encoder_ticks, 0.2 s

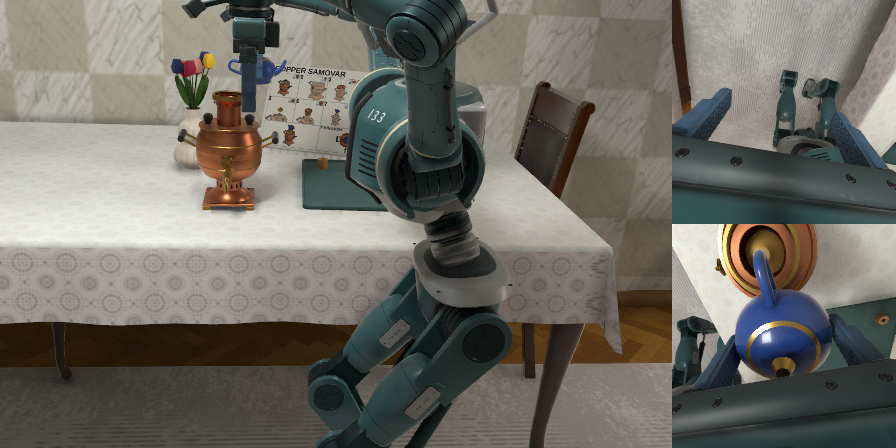R joints 7 124 -1 84 -57 99 -5, 340 -533 1139, 0 0 -100, -1 -100 0, 93. L joints -13 143 46 95 145 -101 40, 352 223 1230, 0 0 -100, 0 -100 0, 110. Torso joints 342. Base. Camera 334 1353 1466, -11 -92 -37, -99 9 5
2129,3454,2031,3007,1400,3175,1988,93,1903,3680,2571,3133,3697,900,2504,110,342,0,0,2048

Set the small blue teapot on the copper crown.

2010,3482,2102,2936,1427,3153,1972,88,1902,3680,2571,3133,3698,900,2503,110,342,0,0,2048
